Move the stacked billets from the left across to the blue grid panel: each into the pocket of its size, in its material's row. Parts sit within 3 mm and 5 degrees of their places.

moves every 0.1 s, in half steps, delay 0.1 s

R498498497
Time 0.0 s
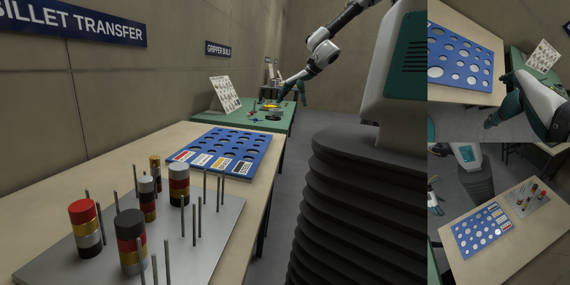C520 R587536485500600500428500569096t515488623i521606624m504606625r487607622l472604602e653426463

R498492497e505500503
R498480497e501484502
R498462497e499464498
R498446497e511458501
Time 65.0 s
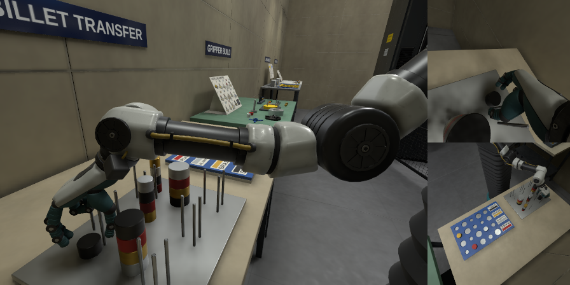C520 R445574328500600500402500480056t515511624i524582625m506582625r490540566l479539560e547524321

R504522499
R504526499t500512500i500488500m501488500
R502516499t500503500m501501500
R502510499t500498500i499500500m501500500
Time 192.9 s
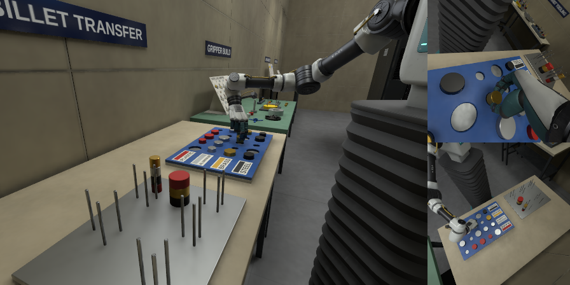C520 R533575479500600500521500402026t515524625i524566626m507565626r490543556l478541551e599513481

Rt502522494i498489497m499490497
Rt502523493m499490496
hold
Rt501522494
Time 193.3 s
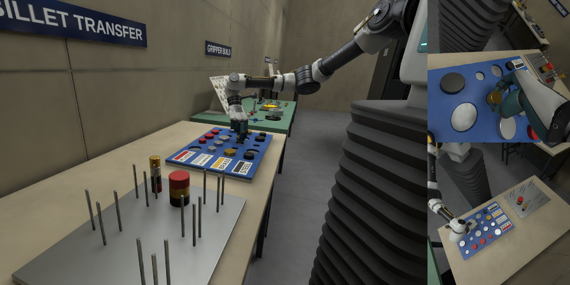C520 R533575479500600500521500402026t515525624i524566626m506565626r490543556l478541551e599513481

Rt501521494
R502496496
R501500494
R501504494
R499506496
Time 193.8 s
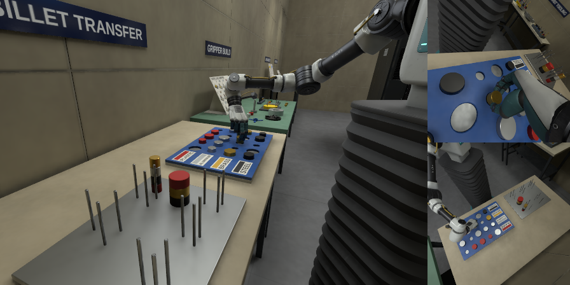C520 R533576479500600500521500402026t515525624i524566626m506565626r490543556l478541551e599513480

R500508497
R500508497
R502506499
R502502499
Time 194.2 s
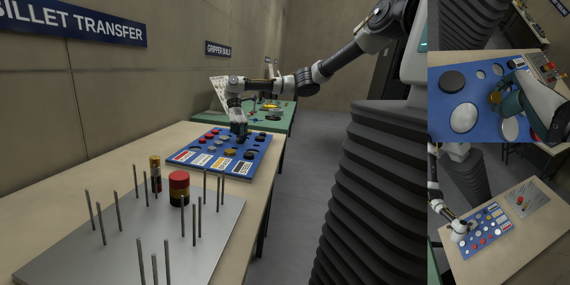C520 R533579479500600500521500402026t515525624i524566626m506565626r490543556l478541551e598515479

R503500498
hold
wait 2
Rt500510498i499495499m500495499
R500496497t500499500i500501500m500501500
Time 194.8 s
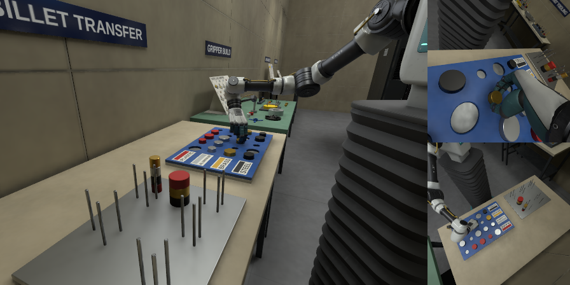C520 R533579479500600500521500402026t515525624i524566626m506565626r490543556l478541551e598515479

Rt500498500i500503500m500502500
Rt500496500i500505500m500505500
R502494499t500490499i500513499m500513499r500499502l500499502
R502490496t500479499i500521499m500522499r500499504l500499503
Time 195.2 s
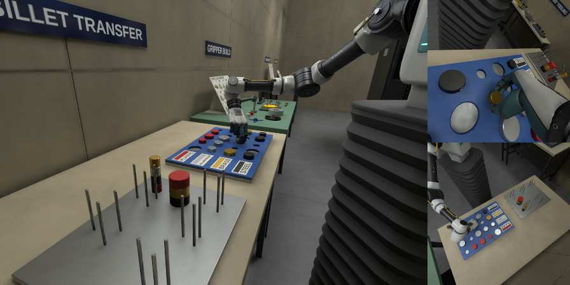C520 R533579479500600500521500402033t515521625i524570626m506569626r490543556l478541551e598515479

R501474494500502500500t500485499i500517499m500518499r500497505l501497504
R497458487t500491500r500499506l501499505
R486448463500508500500t500499500i500502500r500500504
R472452433500514500500r500500504l500500503
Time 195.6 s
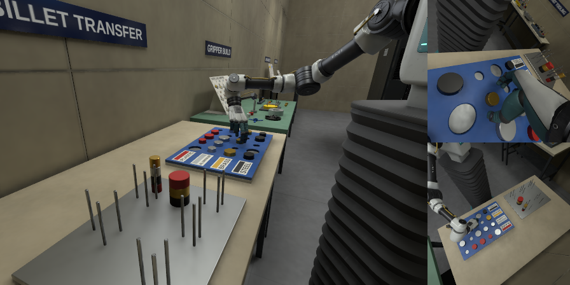C520 R532574477500600500520500402069t515504624i524589625m506589625r490540562l479539556e599512481

R459462407500518500500m501500500r500500502
R453472397500520500500r500500502l500500502
R451480391500522500500
R451480391498522501500r500500501
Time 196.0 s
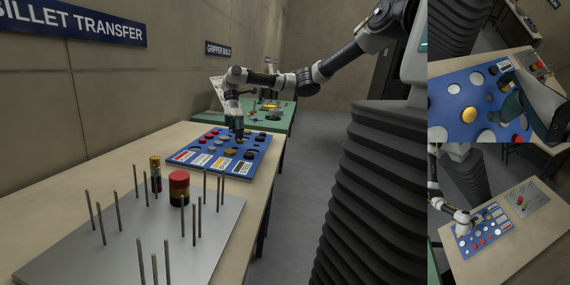C520 R524567460500600500507500400069t515505624i524588625m507589625r490540565l478539559e596518475

R452482392498522501500
R452480392500522500500
R452482392501522502500
R452480392501522502500
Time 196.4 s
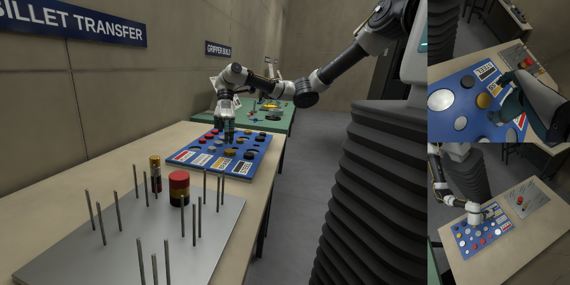C520 R514564439500600500492500400069t515505624i524588625m507589625r490540566l478539559e590528460

R452482392500522500500
R452480392500522500500
R452482392500522500500
R454480394501522502500
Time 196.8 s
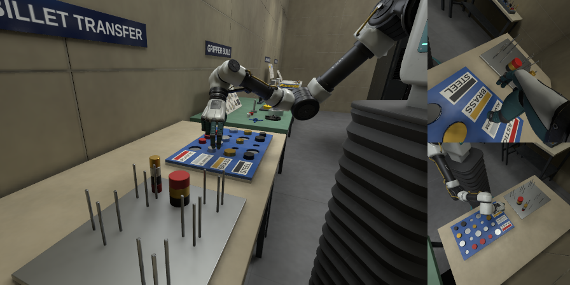C520 R504561418501600500477500403069t515505624i524588625m507589625r490540566l478539559e581533439

R452480392500522503500
R452480392500522503500
R454482394501522502500
R454482391501522502500
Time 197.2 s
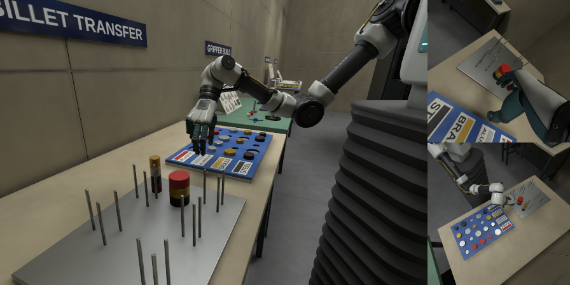C520 R495558400500600500464500407069t515505624i524588625m507589625r490540566l478539559e576533423

R454488391501522502500
R454496394500522500500
R462508410500518500500
R472516433501514502500
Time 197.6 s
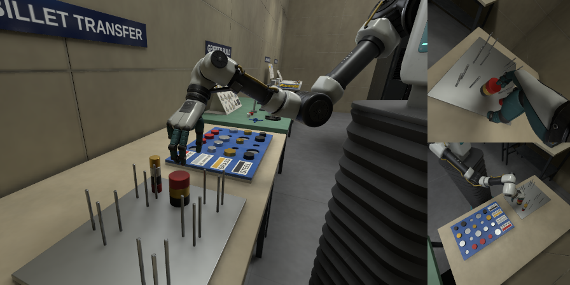C520 R484557376501600500449500414069t515505624i524588625m507589625r490540566l478539559e570526400

R485520466
R496516488
R502510499
R503506500498500501500
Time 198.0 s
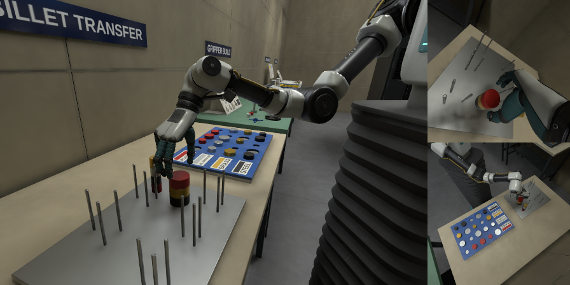C520 R481561370501600501446501416069t515505624i524588625m507589625r490540566l478539559e569524396

hold
hold
hold
R502510496t500507500i500494500m500494500
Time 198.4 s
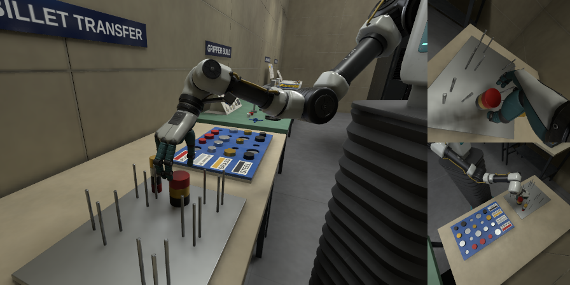C520 R481561370500600500445500416069t515505624i524588625m507589625r490540566l478539559e570525397

R503522495t500514500i500488500m500488500
R505526496i500488500m500488500
R503516498t500510500i500489500m500489500
R502506499t501510499i500496499m499496499r500500499l500500499
